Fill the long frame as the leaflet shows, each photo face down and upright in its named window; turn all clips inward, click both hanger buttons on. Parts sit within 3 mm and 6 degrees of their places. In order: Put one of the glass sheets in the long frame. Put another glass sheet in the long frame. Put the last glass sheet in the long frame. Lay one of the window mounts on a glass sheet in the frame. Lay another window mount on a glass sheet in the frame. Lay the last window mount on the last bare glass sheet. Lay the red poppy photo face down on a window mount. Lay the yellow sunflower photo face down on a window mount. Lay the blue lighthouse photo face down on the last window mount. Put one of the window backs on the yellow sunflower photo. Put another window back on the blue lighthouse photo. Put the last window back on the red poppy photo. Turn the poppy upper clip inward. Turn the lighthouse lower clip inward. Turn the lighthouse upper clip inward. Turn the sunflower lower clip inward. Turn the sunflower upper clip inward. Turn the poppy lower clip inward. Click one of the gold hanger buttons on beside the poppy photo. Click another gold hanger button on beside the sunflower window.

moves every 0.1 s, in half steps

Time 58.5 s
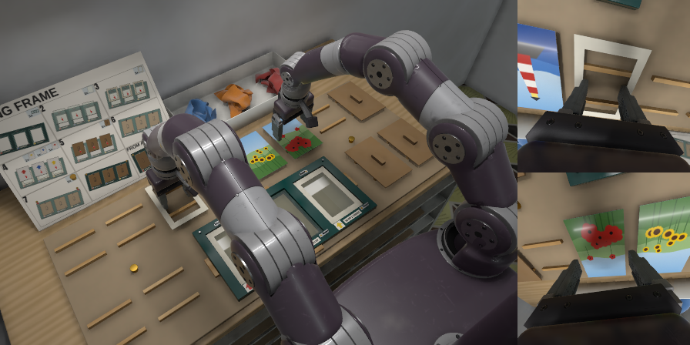C551 R516699451498598520419510442086e555605394 L442707399494599508418500442055e479610347

L507470497
L513456496
L538462490
L568480483502500498500
L591492479
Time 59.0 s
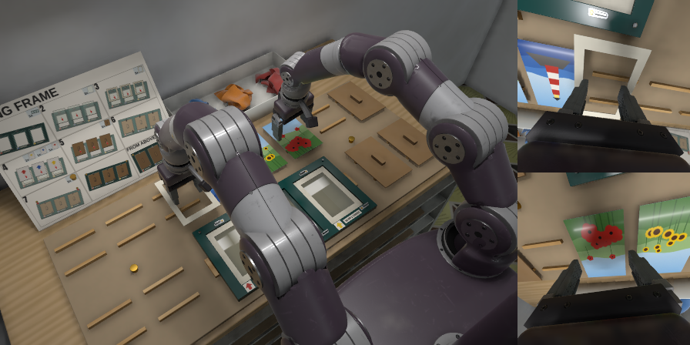C551 R516698451498598520419510442086e555605394 L453700397494599510418500442055e485601344

L603496477502500498500
L608498476
L608500474502500498500
L608500474
L608498474503500496500
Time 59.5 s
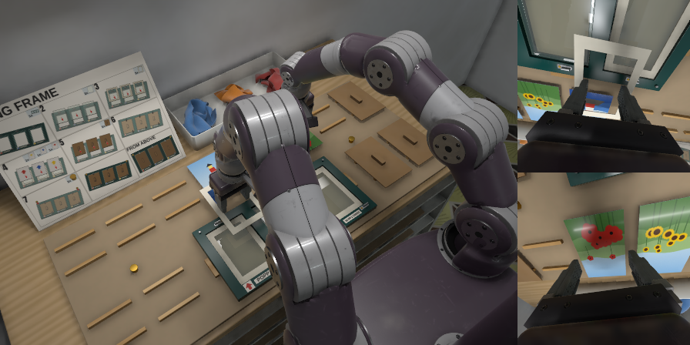C551 R516698451498598520419510442086e555605394 L480700391494599512418502442055e500591341

L608498476
Re500504502 L606500476e552478495
L602500475502502498500e550484494
L591502479503502496500e546490494
L562510484e528502501
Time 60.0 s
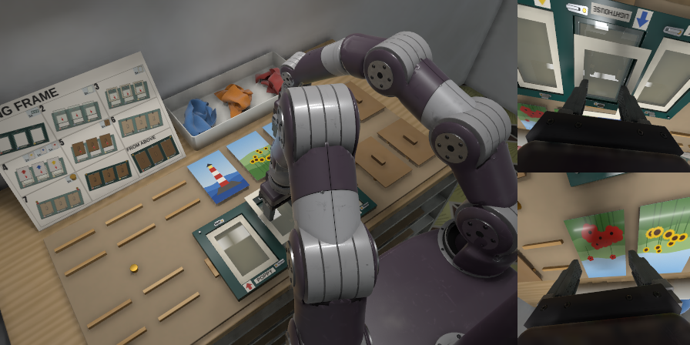C551 R517699451498598520419510442086e555606394 L507700385495599514418504443055e514586338

L532518491e514508511
L513512496e505508509
Le501504504
hold
hold
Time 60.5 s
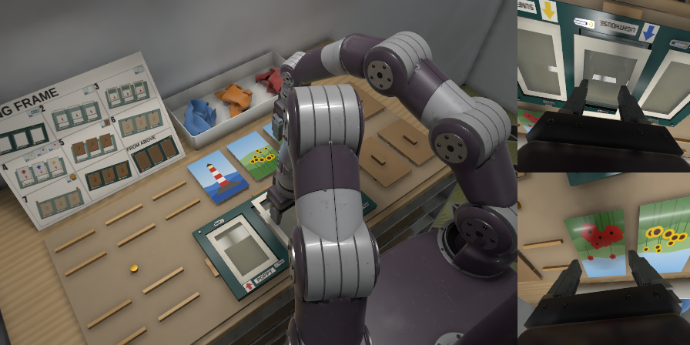C551 R516698451498598520419510442086e555606394 L512703384496599514418505443055e516587339

hold
L500500498
hold
hold
L501508496502500500500e501512496
L501518494
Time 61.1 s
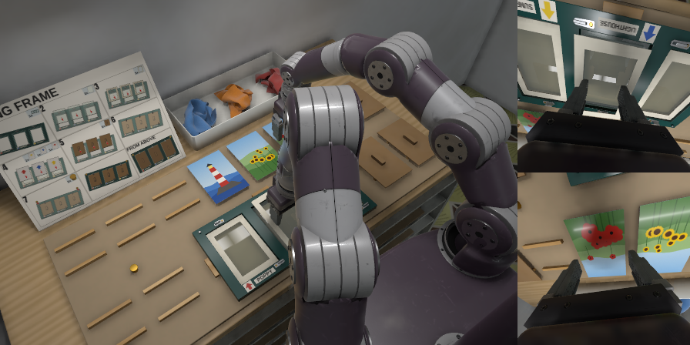C551 R517699451498598520419510442086e556606394 L512704384496599515418505443055e516588339

L501516496
L500510498
L501506494
L500500490
L500502490
